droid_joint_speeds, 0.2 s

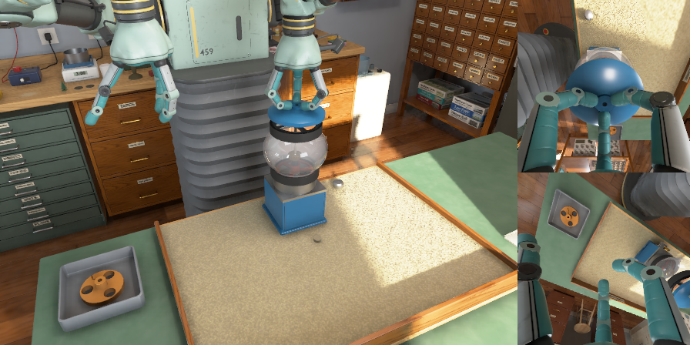R joints 111 41 -91 95 -117 126 99, 497 -223 1136, 0 0 -100, -6 100 0, 82, tips 0 -101 137, 20 12 146, -20 11 146. L joints 110 23 -97 103 -105 105 79, 456 61 1077, 0 0 -100, 84 55 0, 22, tips 0 20 132, 15 -9 132, -17 -9 131. Torso joints 380. Base. Camera 1120 -246 1393, -80 26 -55, 33 94 -3

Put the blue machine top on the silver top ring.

[0.00, 0.00, 0.00, 0.00, 0.00, 0.00, 0.00, 0.42, 0.000, 0.000, 0.000, 0.000, 0.000, 0.000, 0.000, 0.000, 0.000, 0.00, 0.00, 0.01, 0.02, 0.00, 0.00, 0.02, 0.95, 0.000, 0.000, 0.000, 0.000, 0.000, 0.000, 0.000, 0.000, 0.000, 0.000, 0.000, 0.000, 0.00]
